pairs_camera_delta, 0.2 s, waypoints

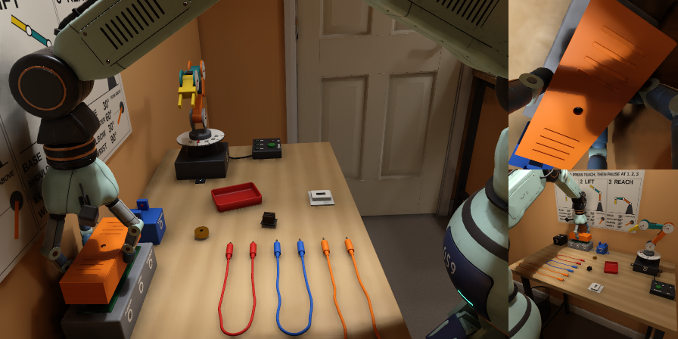R -229 123 562, 1 90 43, -100 0 3, 55, tips 0 -46 146, 24 20 144, -23 20 144. Base. Camera 433, -6 -90 -43

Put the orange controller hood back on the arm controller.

position x=+0 y=+2 z=+0 grip=-15 thumb thumb_x=+0 thumb_y=+22 thumb_z=-5 index index_x=-7 index_y=-14 index_z=-4 middle middle_x=+7 middle_y=-14 middle_z=-4 | base forward=+0 left=+0 turn_left=+0.0
